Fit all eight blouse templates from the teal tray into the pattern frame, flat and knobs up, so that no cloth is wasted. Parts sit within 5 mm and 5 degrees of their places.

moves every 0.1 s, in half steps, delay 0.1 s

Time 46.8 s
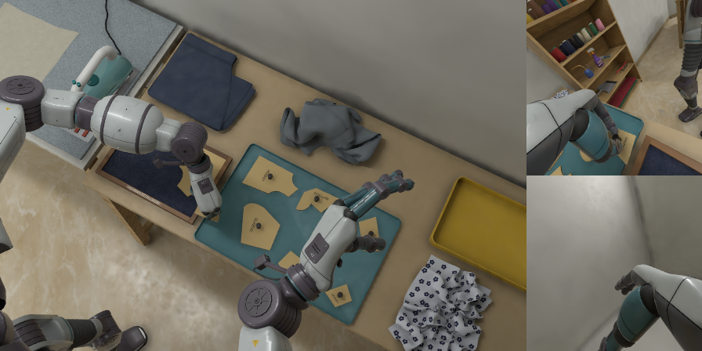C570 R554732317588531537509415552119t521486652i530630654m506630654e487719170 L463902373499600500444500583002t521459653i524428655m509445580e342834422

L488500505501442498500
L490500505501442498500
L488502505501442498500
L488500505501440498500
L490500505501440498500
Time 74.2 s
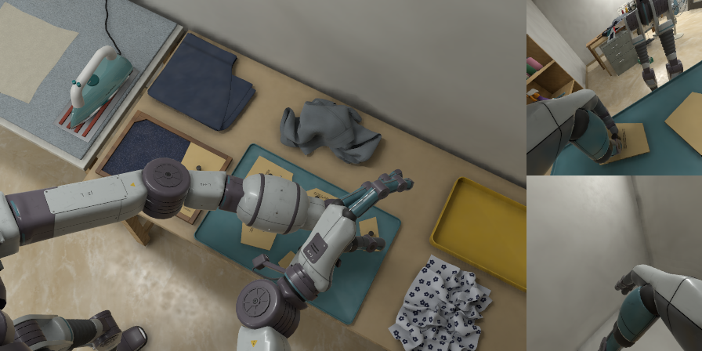C570 R554730316588531536508415551119t521486652i530630654m506630654e487719169 L530917330500600500548500588001t522458653i524427655m509446587e443829362

L500498500m500500496
L500482500
L497464501m500500496
L483442514500494500500
L461434530500484500500
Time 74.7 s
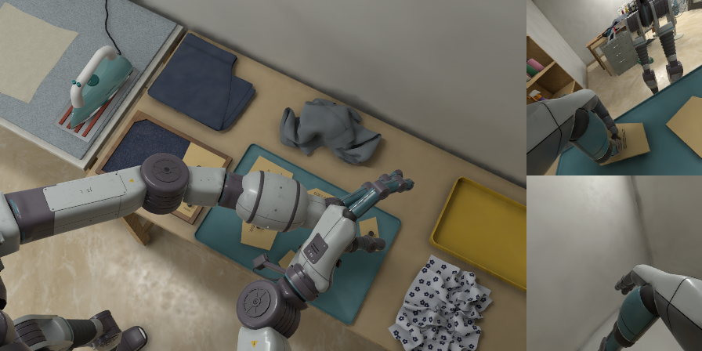C570 R554730316588530536508415551119t521486652i530630654m506630654e487719169 L529910330500600500546500589001t522458653i524427655m509446581e441827368

L437450550500468500500m500499498e409514627
L417472560497454501500e376548623
L405492569496446501500e353560618
L402494572498442499500
L400496572498440499500
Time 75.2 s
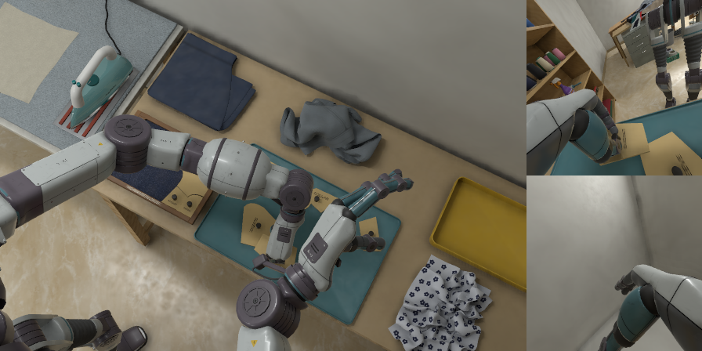C570 R554731317588530537508415551119t521486652i530630654m506630654e487719169 L509903345501600501509499600002t522458653i524427655m509445579e410835399

L400500567497438501500
L400504567496438501500
L401504570497440501500e340494570
L400502572498440499500e343482560
L401500570498440499500e344474550
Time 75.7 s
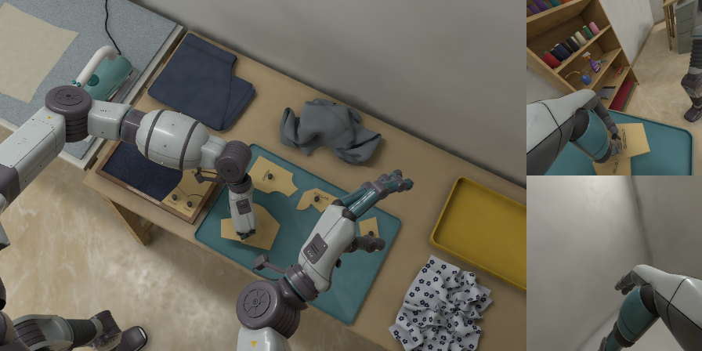C570 R554731316588530537508415551119t521486652i530630654m506630654e487719169 L484903363500600501456499590002t521458653i524427655m509445579e370835418

L401500570498440499500e345468540
L399500569498442499500e350460531
L399500569500442500500
L400500567500442500500
L398500565499440502500
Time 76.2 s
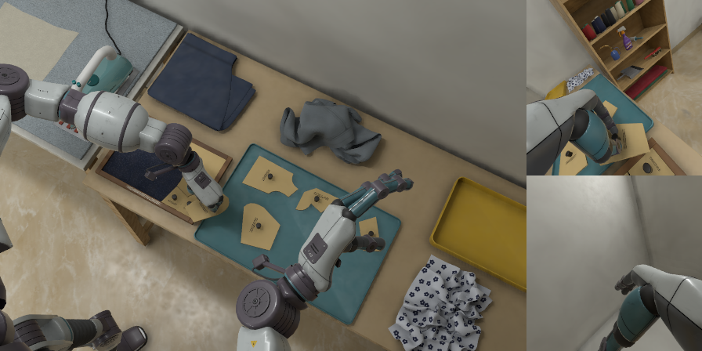C570 R554730316588530537508415551119t521486652i530630654m506630654e487719169 L458903380500600500417500556002t521458653i524427655m509445579e332824425

L398502565499440502500
L400506565501448503500
L402510566502458501500
L413518559502474501500
L428528549499488502500
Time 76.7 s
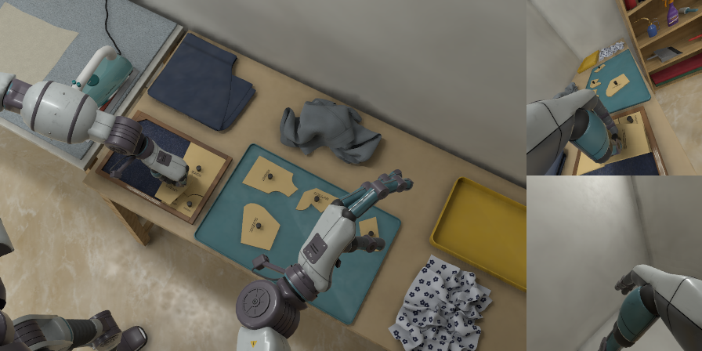C570 R554730316588530537508415551119t521486652i530630654m506630654e487719169 L433904397499600500402499517002t521458653i524427655m509445579e304808424

L456532535
L477530520
L492520506
hold
L500500500502500501500
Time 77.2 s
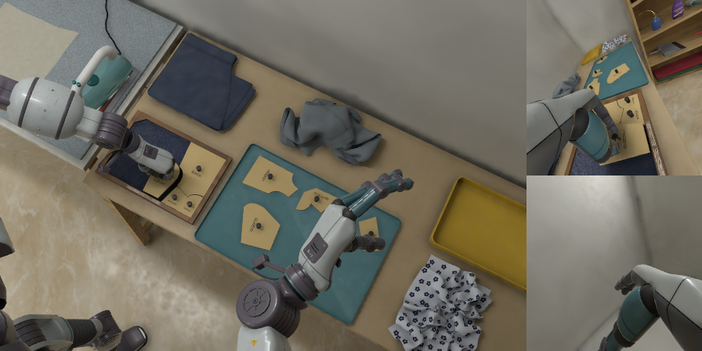C570 R554731317588531536508415551119t521486652i530630654m506630654e487719169 L426910401498600500401498516002t521458653i524427655m509445579e301806424

hold
hold
L501512503497504497500
L503522505495506494500
L501518504
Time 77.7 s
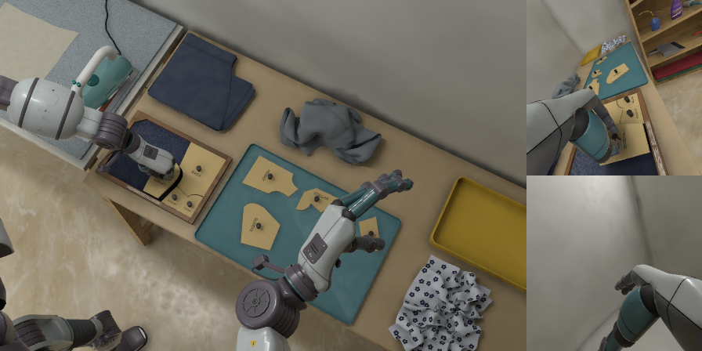C570 R554731316588531536508415551119t521486652i530630654m506630654e487719169 L426913402499600499402500518002t521458653i524427655m509445579e301807423

hold
L500500500
hold
hold
hold
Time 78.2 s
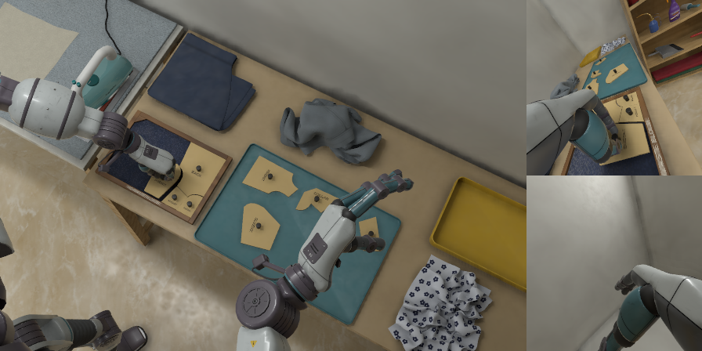C570 R554731316588531536508415551119t521486652i530630654m506630654e487719169 L426913402500600499402500518002t521458653i524427655m509445579e301807423

hold
L498504499498500499500
L499510497
L499512497
L499512496
L501508496501500498500
L504504495
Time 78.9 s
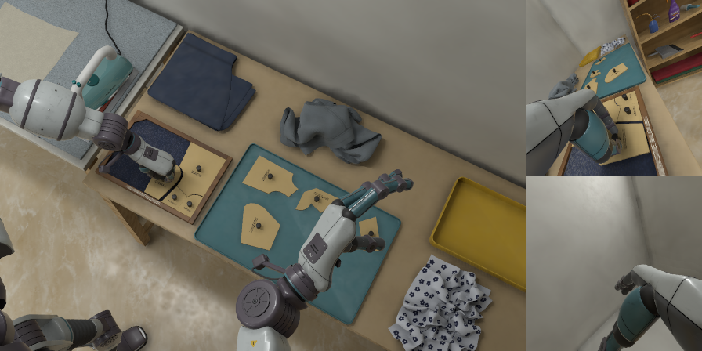C570 R554731316588531536508415551119t521486652i530630654m506630654e487719169 L426916401500600498402501518002t521458653i524427655m509445579e302808423

L506500494
L507500492
L506500495
hold
hold
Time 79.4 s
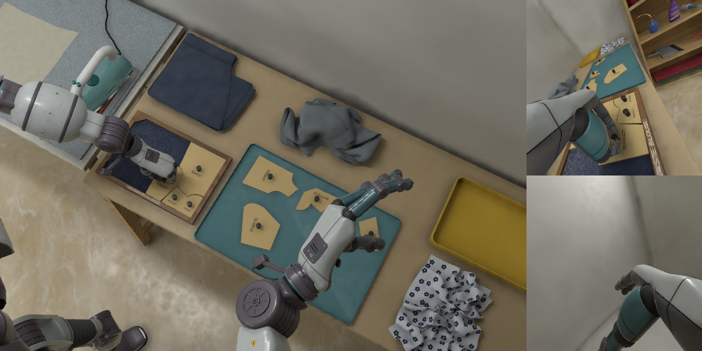C570 R554731317588531536508415551119t521486652i530630654m506630654e487719169 L428916400501600498402501518002t521458652i524427655m509445579e302809423

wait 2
L501502498t501496499i500504499
L501504498t500499500i500500501
Lt500501500i500499500
hold
L502500501t500501499i500499499
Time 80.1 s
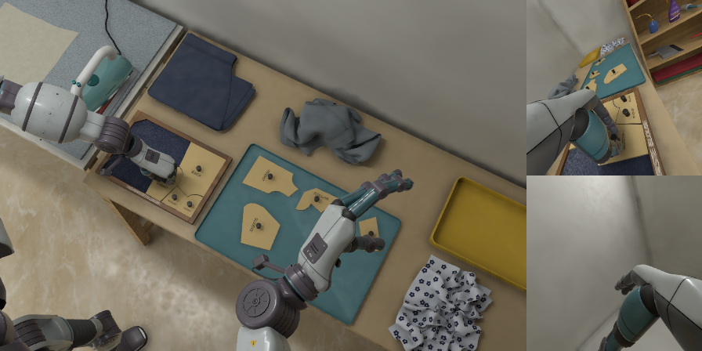C570 R554731316588531536508415551119t521486652i530630654m506630654e487719169 L428916400501600498402502519004t520460653i524426655m509445579e302810423

L501496503t500501500i500498500
L502484501t500505500i499494500m500500501
L504470499t501508500i499491500m500502504
L520450498t501506500m500501508
L544440495499496502500m500500506
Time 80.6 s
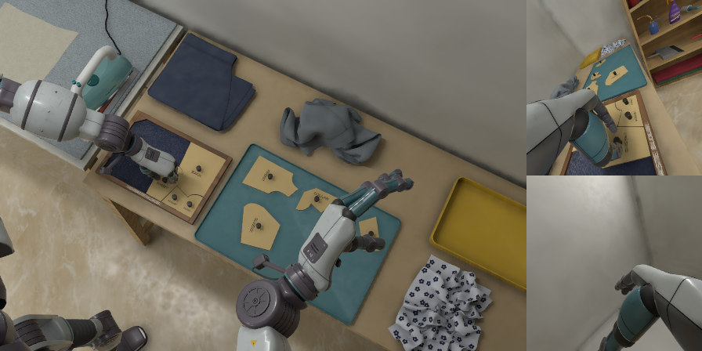C570 R554730316588530536508415551119t521486652i530630654m506630654e487719169 L429910400501600498402502518014t521467653i523418655m509446583e302808424

L581448489499486502500t500500501m500500504e548530508
L612468484501474503500m500500503e575562507
L630486486502470501500
L636494487502468501500m500500503
L631500488502468501500m500500503
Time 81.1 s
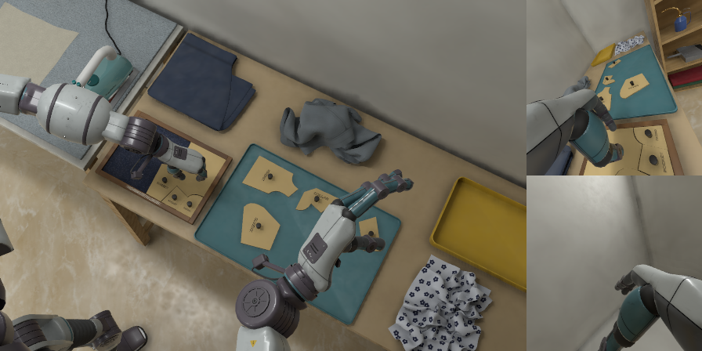C570 R554731316588531536509415551119t521486652i530630654m506630654e487719170 L456903397500600498400500498015t521467653i523417655m509446589e321823424

L631500484503466499500
L629504481504466499500m500499503
L632504480504468499500
L634502481504468499500e634560460
L634502481503468499500
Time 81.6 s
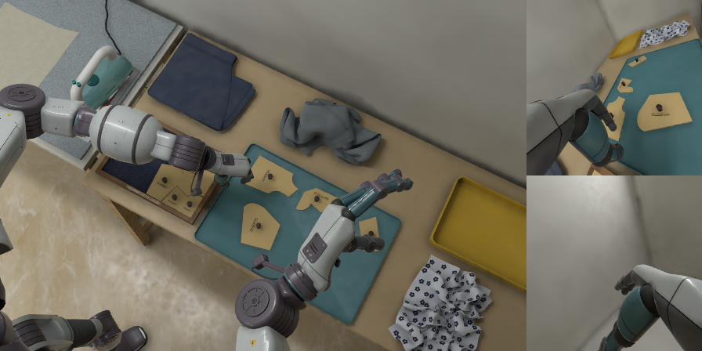C570 R554730316588531536509415551119t521486652i530630654m506630654e487719170 L489903393500600498405499470016t521467653i523417655m509446593e353843416

L633500482503468499500
L632500484504468499500
L633500482504466499500e640522434
L634502481503468499500e639512430
L627510483503470499500e631504427
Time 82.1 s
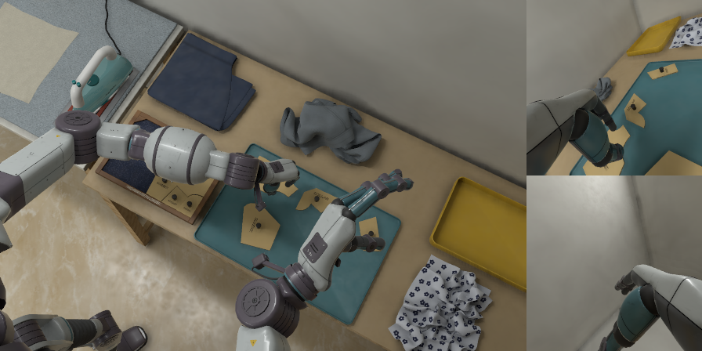C570 R554730316588530536508415551119t521486652i530630654m506630654e487719170 L523903389500600499417499444016t521467653i523417655m509445593e388850401

L615518485503474499500
L593526489504482499500
L567532493
L535536496
L511530499
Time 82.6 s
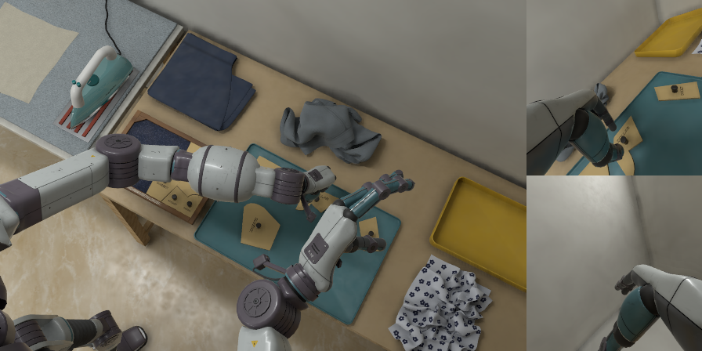C570 R554731316588531536509415551119t521486652i530630654m506630654e487719170 L545909387499600499425499434016t521467653i523417655m509445593e410849387

L500520500
L500510500501500498500
hold
hold
hold
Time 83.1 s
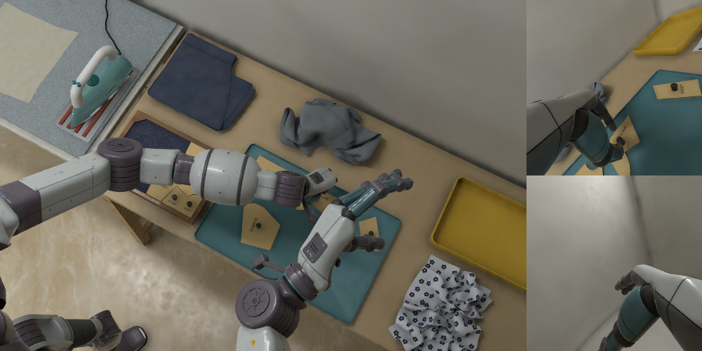C570 R554730316588531536508415551119t521486652i530630654m506630654e487719169 L545912387500600500425500434016t521467653i523417655m509445593e410850386

hold
hold
L498512499t500497500
L498524499t500494500i500504500
L498528499
L500520500t500495500i500504500
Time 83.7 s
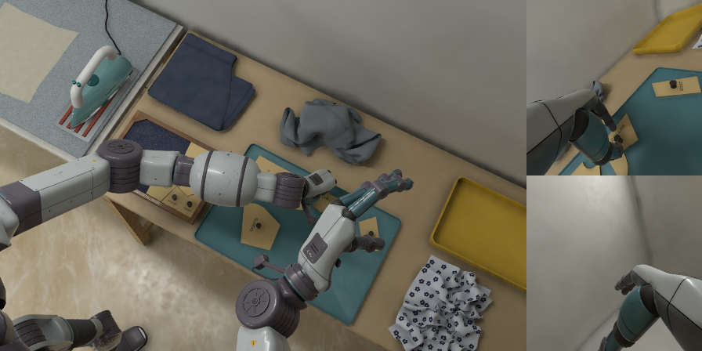C570 R554731316588531536508415551119t521486652i530630654m506630654e487719169 L545915386500600500425500434010t521463654i523419655m509445593e410852385

Lt500495500i500504500
L500504500t500495500i500504500
Lt500495500i500504500
Lt500495499i501504500
Lt500498499i500501500
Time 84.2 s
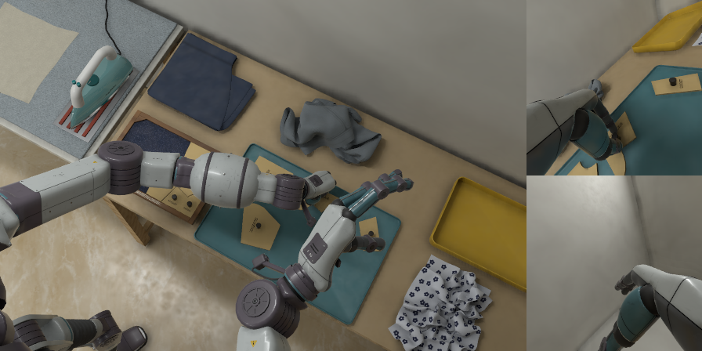C570 R554730316588531536508415551119t521486652i530630654m506630654e487719169 L545917386500600500425500434001t521457654i524424655m509445593e410852384

L500502500t501495498i501504498m500500498
Lt501492497i501508497m500501496
Lt501491497i501509497
Lm500500496
Lm500500496
Lm500500496
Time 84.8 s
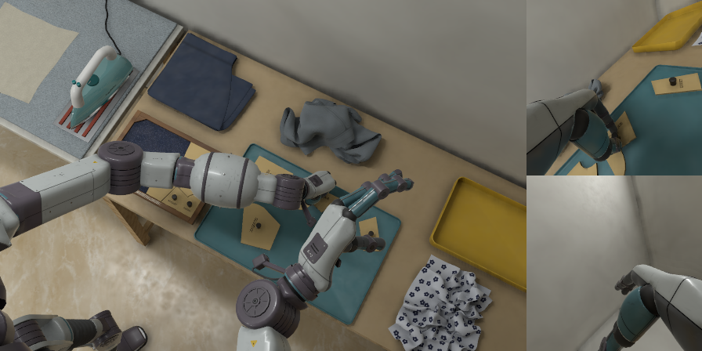C570 R554731316588531536508415551119t521486652i530630654m506630654e487719169 L545917386500600500425500434000t522456653i524424654m509446588e410852384

L500496500m500500496
L500482500
L497464501m500500496e497486516
L478442510e481482534
L452432519m500500496e457486550
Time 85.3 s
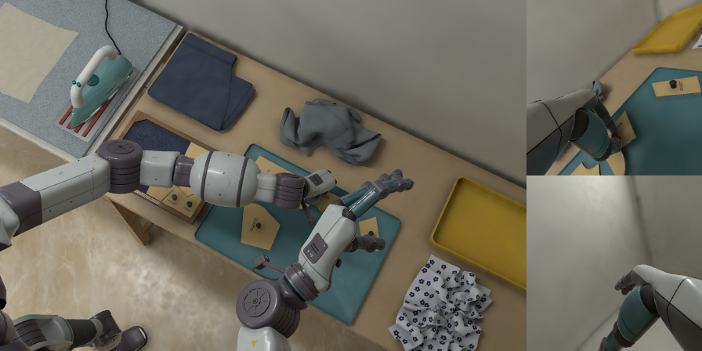C570 R554730316588530536508415551119t521486652i530630654m506630654e487719169 L544912387500600500425500434000t522456653i524424654m509446582e408850388

L415446537e422498564
L384472550m500499498e390506571
L365494559e371506571
L365498559e369500566
L367502557e369492558
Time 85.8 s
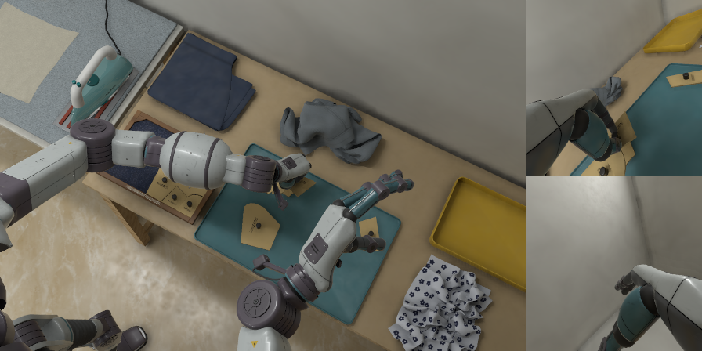C570 R554731317588530537508415551119t521486652i530630654m506630654e487719169 L519903397501600501425501434001t522456653i524424654m509445579e381850404

L368504555e368484554
L365500559e365474550
L362500560e362464545
L363502558e364456540
L367498557e369448533
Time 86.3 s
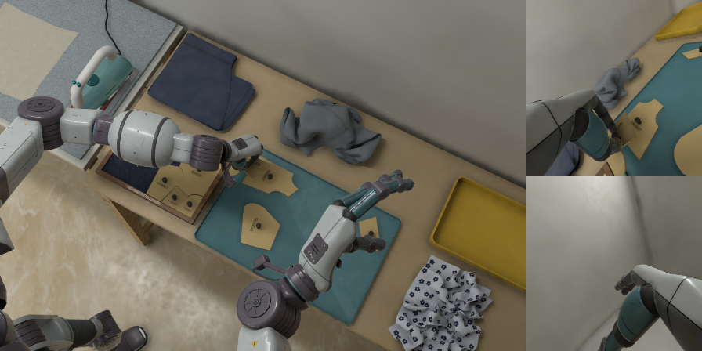C570 R554731316588530537508415551119t521486652i530630654m506630654e487719169 L485903411501600501425501434001t522456653i524424654m509445579e346843416

L368502555e372440529
L371500559e375428524
L369502558e379420519
L369502558497498501500e383410514
L366506555e390402510
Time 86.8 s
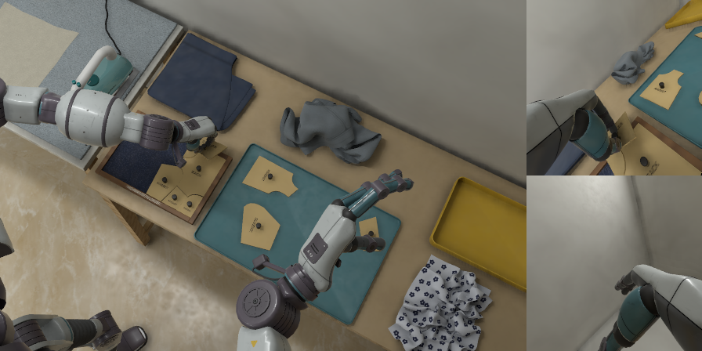C570 R554730316588530537508414551119t521486652i530630654m506630654e487719169 L451903426500600501425501434000t522456653i524424654m509445579e314825422

L370500556497500501500
L370504554
L375510551497500503500
L395518543
L421526532
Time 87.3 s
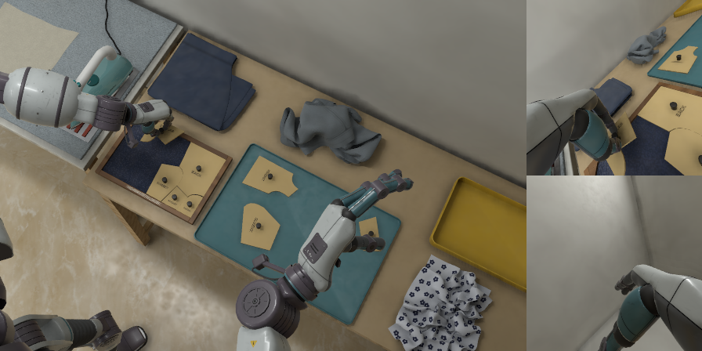C570 R554730316588530537508415551119t521486652i530630654m506630654e487719169 L418905439499600499425498434000t521456653i524424654m509445579e293798422

L452532519
L477528512
L496516505
L500506500499500502500
hold
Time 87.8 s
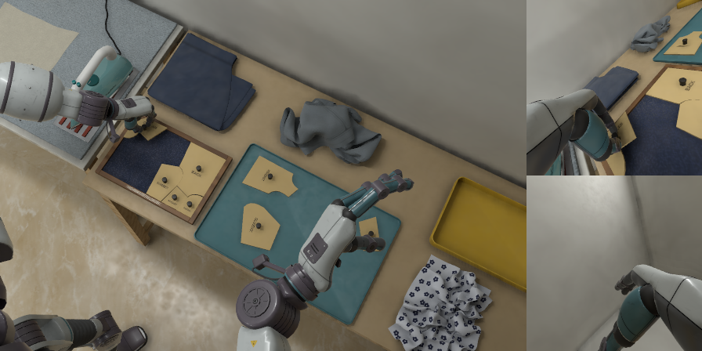C570 R554731317588531536508415551119t521486652i530630654m506630654e487719169 L409910443499600498425498434000t521456653i524424654m509445579e291796421

hold
L498510499503504499500
L496520499503506499500
L496518499503506499500
hold
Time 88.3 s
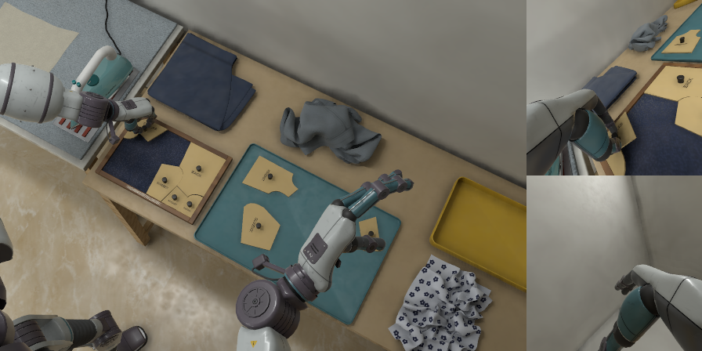C570 R554731316588531536508415551119t521486652i530630654m506630654e487719169 L409913442498600499423498436000t521456653i524424654m509445579e291797421

hold
hold
hold
hold
hold
L500504500
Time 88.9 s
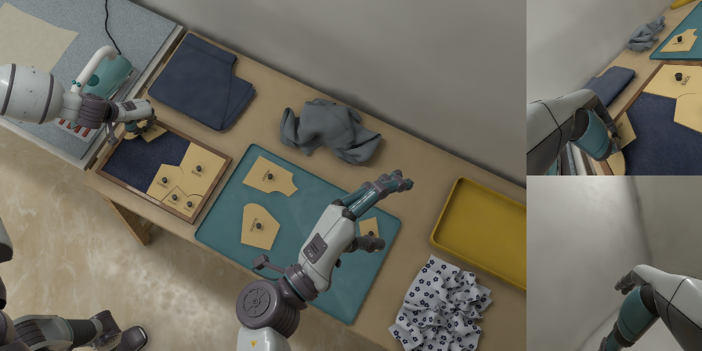C570 R554731316588531536508415551119t521486652i530630654m506630654e487719169 L409913442499600500423499436000t521456653i524424654m509445579e291797421

L500508500499500497500
L501512498
L500510500
L501506504
L499502510
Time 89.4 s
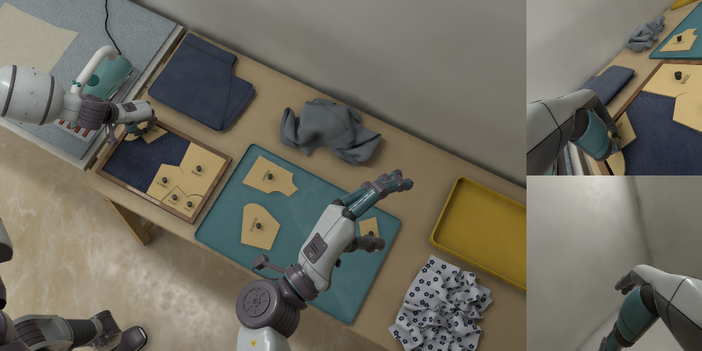C570 R554731316588531536508415551119t521486652i530630654m506630654e487719169 L409915442500600499423499436000t521456653i524424654m509445579e291798421

L498502512
L497502510
L498500506
hold
hold
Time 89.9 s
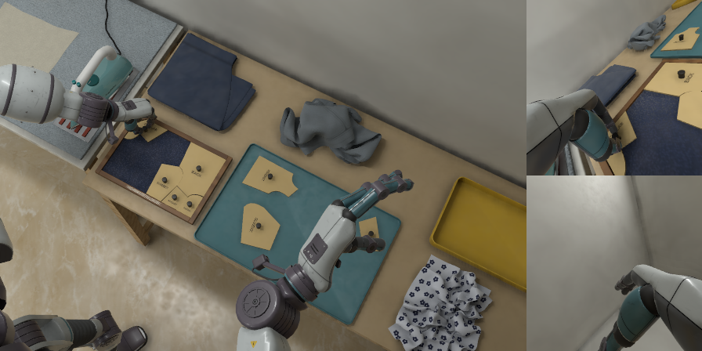C570 R554730316588530536508415551119t521486652i530630654m506630654e487719169 L409915444500600499423499437001t522456653i524425654m509445579e291798421

hold
hold
L499504502t500496499i500504499
L499506502t500499500i500499500
Lt500501500
Li500499500
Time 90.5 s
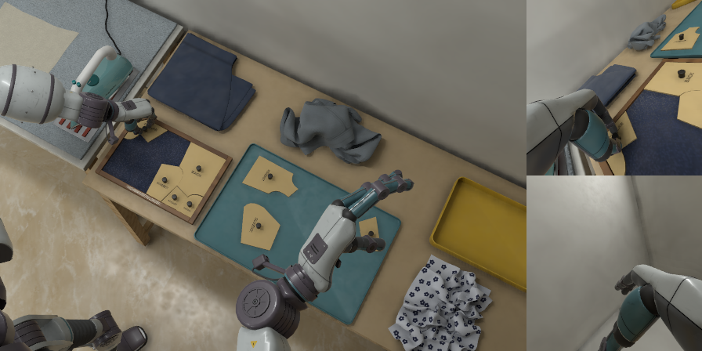C570 R554730316588531536508415551119t521486652i530630654m506630654e487719169 L408916444500600499423499436003t522458653i524424654m509445579e291799421

Lt500501500i500499500
L502496501
L502482501t500505500i499494500m500500501
L505468497t500509499i499492500m500503504
L522450490t500508500m500502509
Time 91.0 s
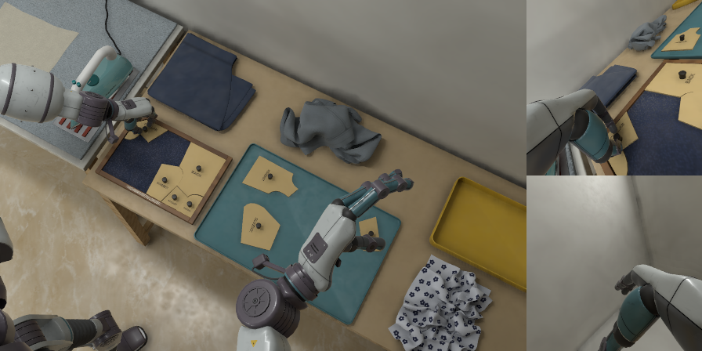C570 R554730316588530536508415551119t521486652i530630654m506630654e487719169 L409913444500600499423500436010t522463653i523419654m509446580e291797421

L546440479500502500500i500497500m499500511
L581450460500506500500i500500501m499499508
L608470448500508500500m500498504
L623490440500510500500m500499503e571600507
L627496441502510501500e584602505
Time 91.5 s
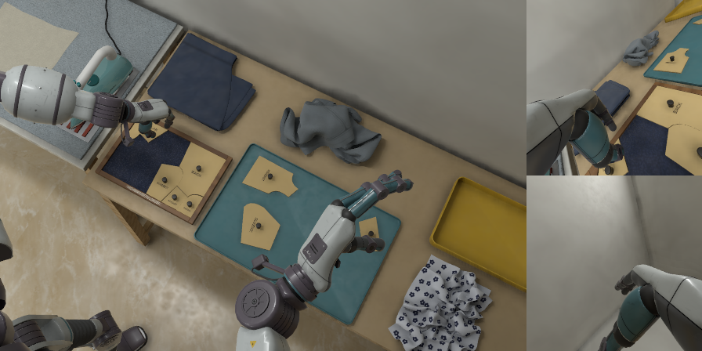C570 R554731316588531536508415551119t521486652i530630654m506630654e487719169 L430903434500600499420500440016t522468653i523416655m509446591e300809422

L627500441502510501500e594598500
L625500440500510500500
L625498440501510498500
L623502435500510500500
L622500437500512500500
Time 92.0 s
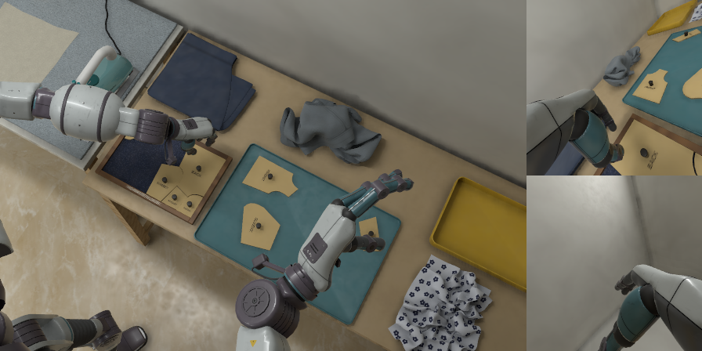C570 R554731316588531536509415551119t521486652i530630654m506630654e487719170 L462903419500600499415499448016t522468653i523417655m508446593e326832421

L623496442501512498500
L621498441503510499500e615548479
L621498439503510499500e618540476
L621498439501510498500e620534470
L623496442501510498500e618528465
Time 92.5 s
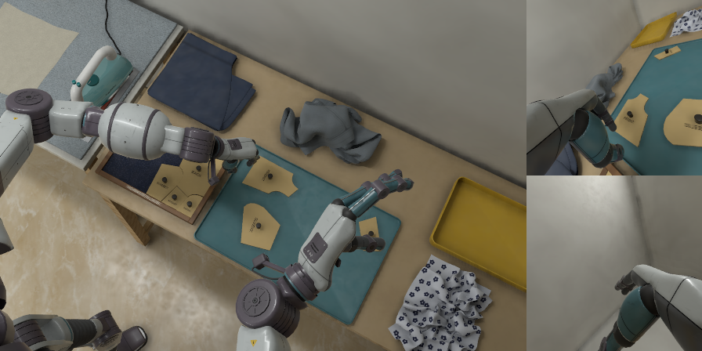C570 R554730316588531536509415551119t521486652i530630654m506630654e487719170 L494902404500600500410500456016t522468653i523417655m508446593e357844415

L621500441501510498500e619520461
L621500441501510498500
L622500443501510498500
L624502444501510498500
L623502440501510498500
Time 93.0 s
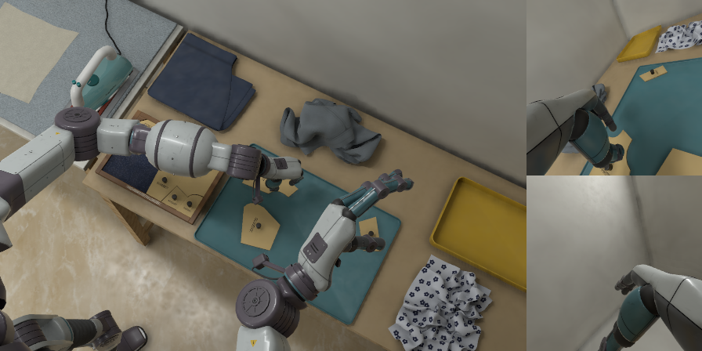C570 R554731316588531536509415551119t521486652i530630654m506630654e487719170 L526902389500600499406499465016t522468653i523417655m508445593e388848403

L620498437501510498500e617488440
L620496437501510498500e614480435
L621498439501510498500e615474427
L626500438501510498500e616470415
L625502440501510498500e617464404
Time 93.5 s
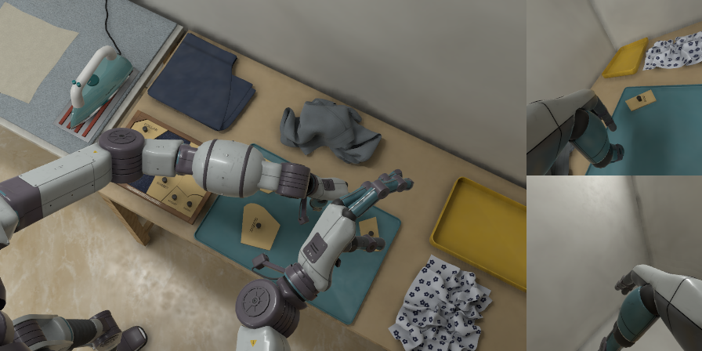C570 R554730316588531536509415551119t521486652i530630654m506630654e487719170 L557902373499600499403499474016t522468653i523417655m508445593e419842385

L618508442501508496500e612460396
L609516446501508496500e604452388
L587526456e591448394
L566534468e577444398
L540538485503500497500e554458420
